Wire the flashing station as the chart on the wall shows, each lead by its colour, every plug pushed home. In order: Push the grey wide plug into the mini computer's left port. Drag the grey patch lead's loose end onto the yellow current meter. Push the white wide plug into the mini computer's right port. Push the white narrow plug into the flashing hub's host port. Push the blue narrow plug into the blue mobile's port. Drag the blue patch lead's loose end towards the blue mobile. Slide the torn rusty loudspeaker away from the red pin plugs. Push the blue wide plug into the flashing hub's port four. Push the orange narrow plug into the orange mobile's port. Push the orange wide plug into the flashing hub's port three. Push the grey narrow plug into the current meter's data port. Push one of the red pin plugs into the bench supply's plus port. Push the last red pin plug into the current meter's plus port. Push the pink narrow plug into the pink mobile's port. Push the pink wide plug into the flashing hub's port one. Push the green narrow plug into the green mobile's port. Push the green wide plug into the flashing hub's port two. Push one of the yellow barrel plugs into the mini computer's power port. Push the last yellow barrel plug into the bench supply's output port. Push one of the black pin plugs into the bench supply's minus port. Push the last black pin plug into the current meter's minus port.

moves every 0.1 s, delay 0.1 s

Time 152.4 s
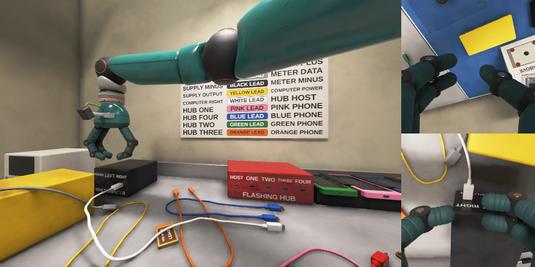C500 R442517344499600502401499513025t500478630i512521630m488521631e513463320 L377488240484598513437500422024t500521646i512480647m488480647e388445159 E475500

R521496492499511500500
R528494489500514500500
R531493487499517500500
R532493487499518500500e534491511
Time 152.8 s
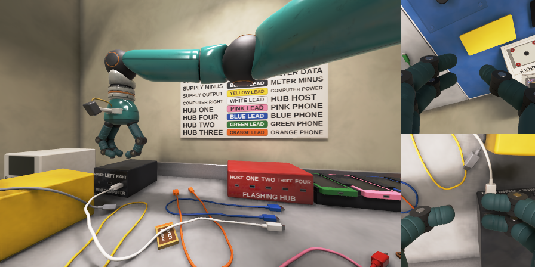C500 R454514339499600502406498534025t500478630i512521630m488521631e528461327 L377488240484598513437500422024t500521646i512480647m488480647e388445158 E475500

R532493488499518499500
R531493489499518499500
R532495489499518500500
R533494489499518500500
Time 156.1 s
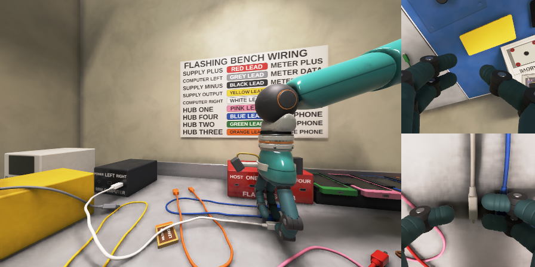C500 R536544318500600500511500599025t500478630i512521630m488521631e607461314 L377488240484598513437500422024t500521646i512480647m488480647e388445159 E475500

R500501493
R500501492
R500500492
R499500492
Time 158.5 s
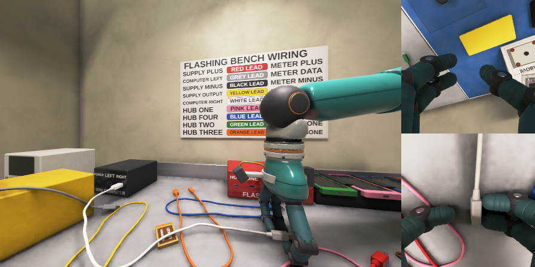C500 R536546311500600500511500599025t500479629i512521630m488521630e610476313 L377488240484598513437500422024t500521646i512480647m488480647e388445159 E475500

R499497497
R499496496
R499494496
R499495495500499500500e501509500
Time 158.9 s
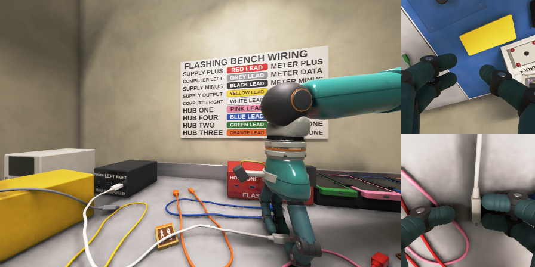C500 R536545310500600500511500599025t500479629i512521630m488521631e610476313 L377488240484598513437500422024t500521646i512480647m488480647e388445158 E475500

R500497494e502529497
R501499496500500500500e503530496
R501499499500501500500e502514497
hold
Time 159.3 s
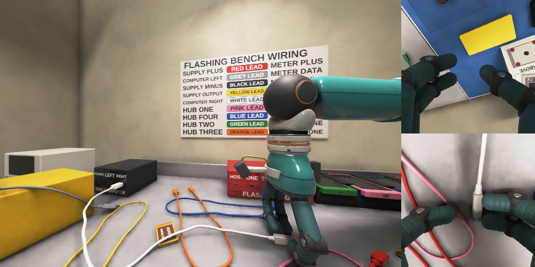C500 R536544308499600500511500599025t500479629i512521630m488521631e611483312 L377488240484598513437500422024t500521646i512480647m488480647e388445159 E475500

hold
hold
hold
hold
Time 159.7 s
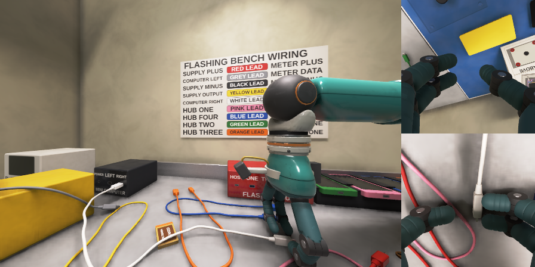C500 R536544308500600500511500599025t500479629i512521630m488521631e611484312 L377488240484598513437500422024t500521646i512480647m488480647e388445159 E475500

R501498500e501509498
R501496500500499500500e500524496
R499497498501497500500e491558492
R502499498501500500500e483586481
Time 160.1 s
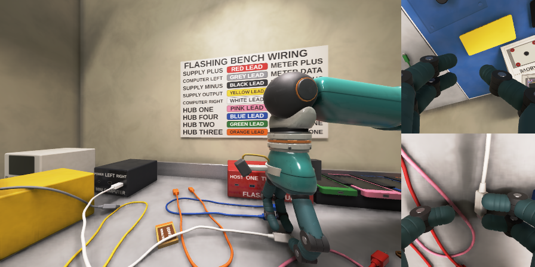C500 R536542308499600501509499600025t500479629i512521630m488521631e609497310 L377488240484598513437500422024t500521646i512480647m488480647e388445159 E475500

R506502498499503499500e485567479
R505503499499502499500e493530488
R502502501e500504498
Re503494503
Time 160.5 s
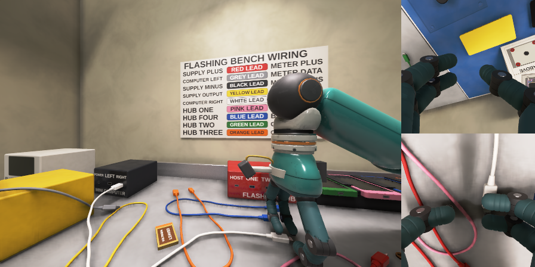C500 R537543307499600500511500599025t500479629i512521630m488521631e606515304 L377488240484598513437500422024t500521646i512480647m488480647e388445159 E475500

R500501503e504490503
R500502504e504490502
R500502505e505489502
R500502504e504491502
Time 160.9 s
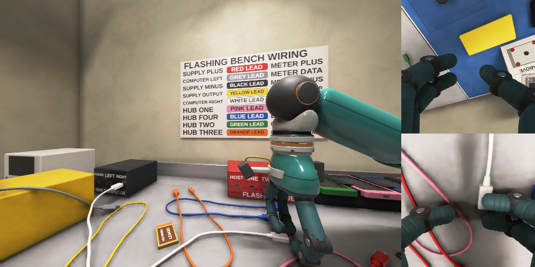C500 R537544309500600500511500599025t500479629i512521630m488521631e608510305 L377488240484598513437500422024t500521646i512480647m488480647e388445158 E475500

R500502504e504491502
R500503504e504491502
R500503504e504491502
R500502503i500501501e503491501
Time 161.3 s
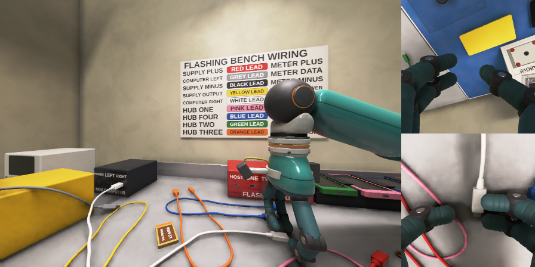C500 R537545311500600500511500599024t500479629i512519629m488521631e609507306 L377488240484598513437500422024t500521646i512480647m488480647e388445159 E475500

R500501502i500502502e502494500
Ri500502503e501498500
R500502500500500500500i500503503
hold
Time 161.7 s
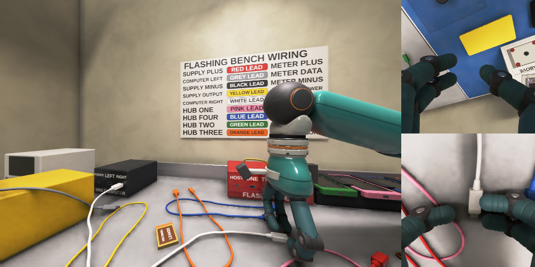C500 R537545311500600500511500599024t500479630i512518629m488521631e610505306 L377488240484598513437500422024t500521646i512480647m488480647e388445159 E475500

R500501500t500502500i500501503m500498500
R499501501t500502499i500501501
R498500502t500505498i500498500m500496499e499494504
R496500503t500507497i500496499m500495498e498491506
R495500504500499500500t500500501i500501502m500499500e496493506
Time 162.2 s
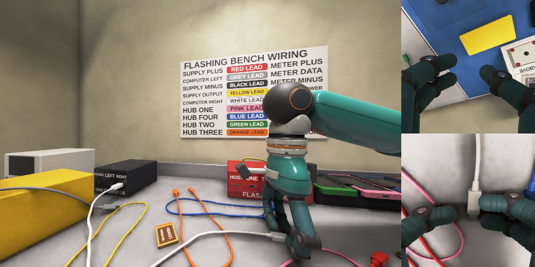C500 R537545312500600500511500599020t500481629i512517629m488519630e610503307 L377488240484598513437500422024t500521646i512480647m488480647e388445159 E475500

R495501504m500501501e496495506
R495502504500499500500e496495505
R497504503i500503502e498494503
R499504502500499500500e500493502
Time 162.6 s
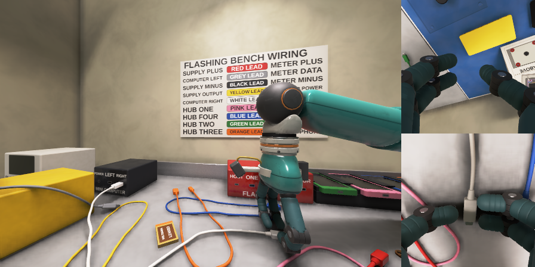C500 R535545314500600500510500600019t500481630i512518631m488518631e608499310 L377487240484598513437500422024t500521646i512480647m488480647e388444159 E475500

R500503500e501496501
R500502500e501499500
Re500500499
hold
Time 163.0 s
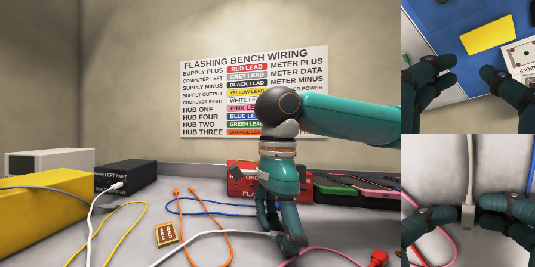C500 R535546314500600500509500600020t500481630i512518631m488518631e608498310 L377488240484598513437500422024t500521646i512480647m488480647e388445159 E475500

hold
Rt500499500
Rt500503500i500497500m500497500
Rt500505500i500495500m500495500
hold
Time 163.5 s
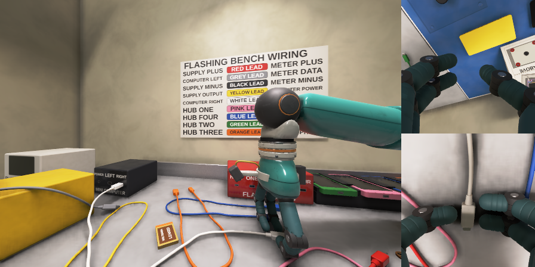C500 R535546314500600500509500600020t500481629i512518631m488518631e608499310 L377488240484598513437500422024t500521646i512480647m488480647e388445159 E475500

Rt500504500i500495500m500495500
Rt500503500i500495500m500495500
Rt500498500i500500501m500495500
Rt500499499i500499499m500500499
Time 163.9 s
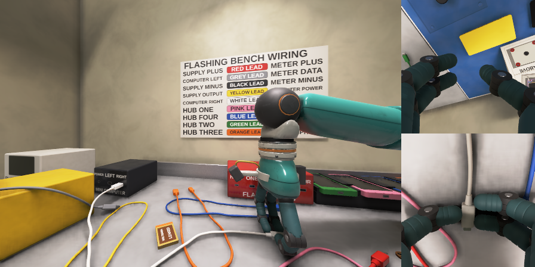C500 R535546314500600500509500600010t500486629i512513631m488512631e608499310 L377488240484598513437500422024t500521646i512480647m488480647e388445159 E475500

Rt500503498i500498498m500498498
Rt500507496i500495497m500497497
Rt500507496m500496498
Rt500507497i500494498m500495498
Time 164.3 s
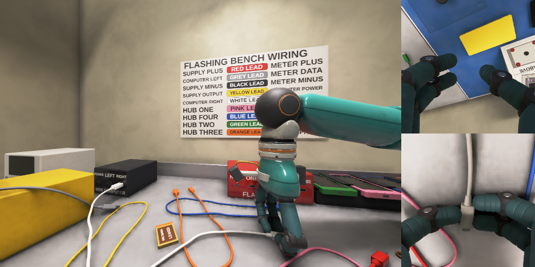C500 R535547314500600500509500600008t500486628i512512630m488511630e608499310 L377488240484598513437500422024t500521646i512480647m488480647e388445159 E475500

hold
R500498500
R499495500
R499492501
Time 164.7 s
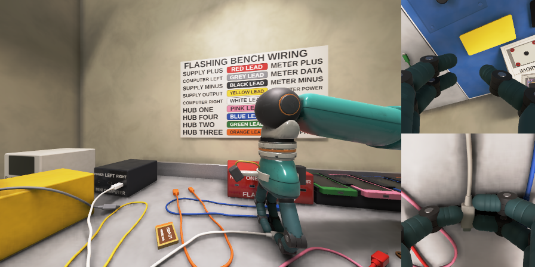C500 R535546314500600500509500600008t500487629i512512630m488511630e608499310 L377488240484598513437500422024t500521646i512480647m488480647e388445159 E475500

R500491503
R501491504
R501492505
R500495503
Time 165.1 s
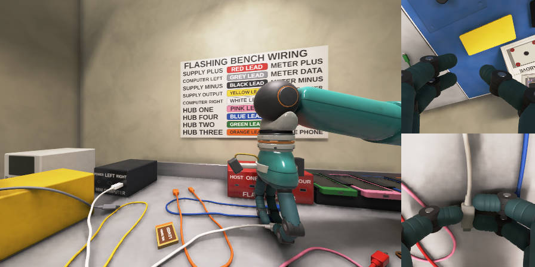C500 R535543315500600500509500600008t500487629i512512630m488511630e608497311 L377488240484598513437500422024t500521646i512480647m488480647e388445159 E475500

R500498501
hold
hold
R499498502500497500500
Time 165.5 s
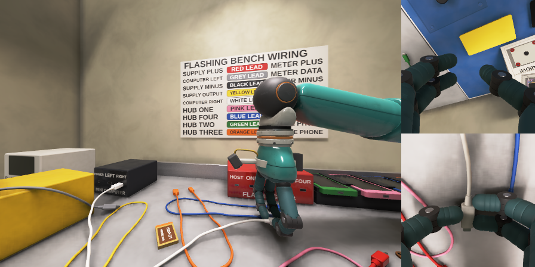C500 R535541316500600500509500600008t500487629i512512630m488511630e608496311 L377488240484598513437500422024t500521646i512480647m488480647e388445159 E475500

R498495504500493500500
R497491505500488500500e497489505
R496487507500484500500e497481507
R495486509500482500500e495485508
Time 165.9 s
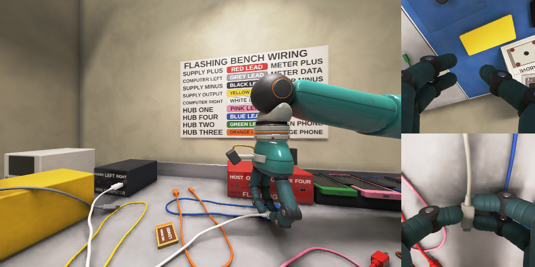C500 R534538317500600500495500600008t500487629i512512630m488511630e607494312 L377488240484598513437500422024t500521646i512480647m488480647e388445158 E475500

R494487509500482500500
R494487509500481500500e493493507
R494487509500481500500e495485506
R495492508500482500500e496488504
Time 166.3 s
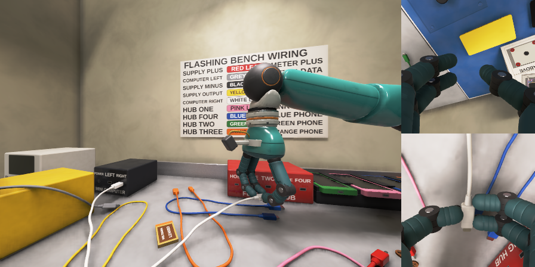C500 R531532322500600500467500594008t500487629i512512630m488511630e605488316 L377487240484598513437500422024t500521646i512480647m488480647e388445159 E475500

R496497509500482500500
R496500509500481500500
R495501509500482500500i500493496m500494497
R495502509500482500500
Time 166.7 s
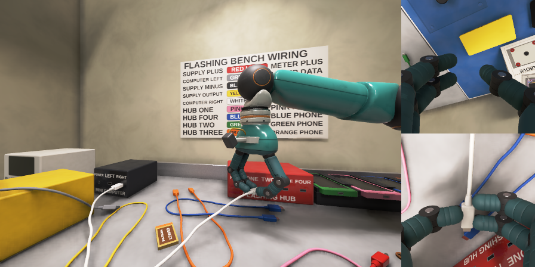C500 R529531326500600500440500580008t500487629i512512630m488511630e602487318 L377488240484598513437500422024t500521646i512480647m488480647e388445158 E475500

R495503509500481500500
R495502509500481500500
R495502510500482500500
R495502510501482500500
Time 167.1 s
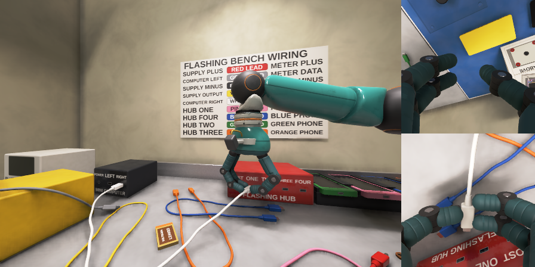C500 R527532329500600500422500562008t500487629i512512630m488511630e600488319 L377488240484598513437500422024t500521646i512480647m488480647e388445158 E475500

R495502509501481500500
R494502508500481500500
R495503509500482500500
R498506512501482501500
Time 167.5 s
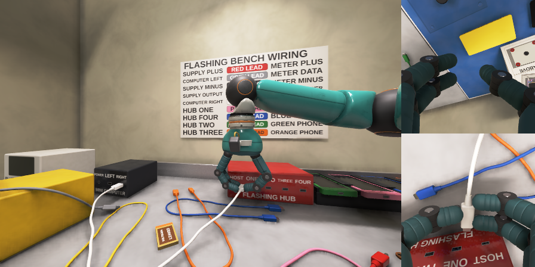C500 R525533333500600500407500537008t500487629i512512630m488511630e597489320 L377488240484598513437500422024t500521646i512480647m488480647e388445158 E475500

R501509515501482502500
R504509515501485502500
R504507514501489502500
R502504510
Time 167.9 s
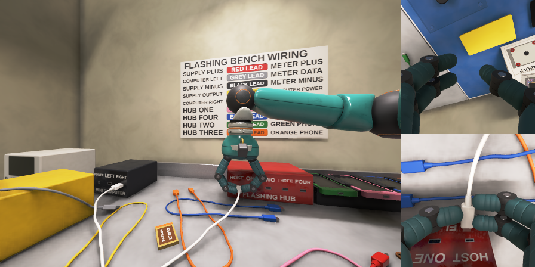C500 R525537340497600501401497514008t500487629i512512630m488511630e598490320 L377488240484598513437500422024t500521646i512480647m488480647e388445158 E475500

R501502506500498500500
hold
hold
hold
R498500501
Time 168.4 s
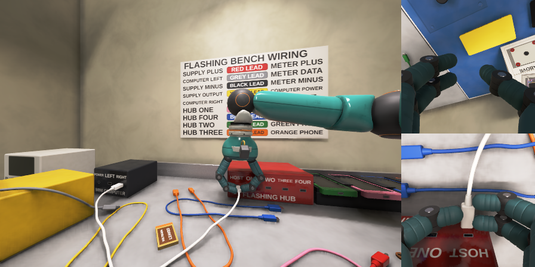C500 R526538342497600501401497510008t500487629i512512630m488511630e598490320 L377488240484598513437500422024t500521646i512480647m488480647e388445158 E475500

R497500503
R498500503
R500500503
hold
